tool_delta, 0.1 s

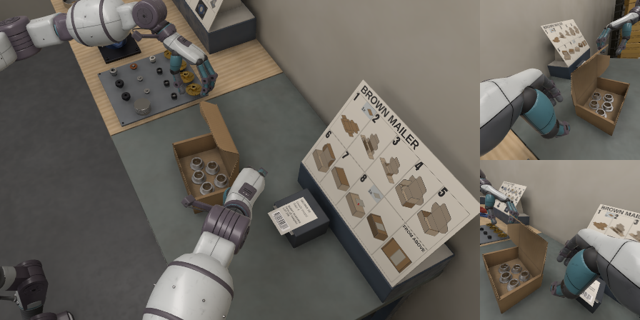R -5 1010 633, -12 90 42, 60 -27 75, 52, tips 21 22 153, 30 94 155, 6 95 155. L -148 1024 1009, 6 92 -38, -96 16 24, 51, tips 22 -22 153, 30 -94 155, 6 -94 155. Base. Camera 1201, 0 81 59, 100 0 0

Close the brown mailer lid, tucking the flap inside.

R499536522512499500501t500500500m500500500 L505453510501499497501t500500500i500500500m500500500 B500500500
